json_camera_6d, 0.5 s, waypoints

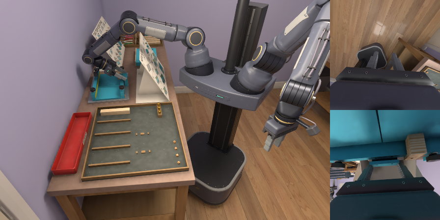R -249 -213 1289, 79 40 47, -15 -61 78, 71. L 388 127 761, 0 79 62, -90 27 -34, 39. Base. Camera 713, 0 -78 -62
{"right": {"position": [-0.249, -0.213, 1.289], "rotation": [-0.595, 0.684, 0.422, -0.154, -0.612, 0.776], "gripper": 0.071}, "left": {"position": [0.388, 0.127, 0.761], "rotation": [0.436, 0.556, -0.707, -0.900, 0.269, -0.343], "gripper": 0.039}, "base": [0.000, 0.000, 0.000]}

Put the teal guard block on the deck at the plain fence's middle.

{"right": {"position": [-0.254, -0.204, 1.295], "rotation": [-0.595, 0.684, 0.421, -0.155, -0.612, 0.775], "gripper": 0.063}, "left": {"position": [0.388, 0.127, 0.761], "rotation": [0.438, 0.556, -0.706, -0.899, 0.270, -0.345], "gripper": 0.039}, "base": [0.000, 0.000, 0.000]}
